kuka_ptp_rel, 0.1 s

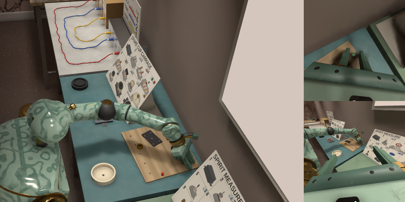R joints 44 49 70 143 -98 133 -40, 261 -312 326, 68 70 -22, 73 -63 24, 110. L joints 96 8 -86 47 -109 60 -22, 740 7 30, 41 -42 -81, -69 -72 1, 29. Torso joints 225. Base. Camera 87 -950 1347, 31 69 -65, 94 -34 8

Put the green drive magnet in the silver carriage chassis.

L: PTP_REL {A1 0.01, A2 0.05, A3 0.01, A4 0.02, A5 0.06, A6 0.06, A7 -0.07}
L: GRIP(0.0)
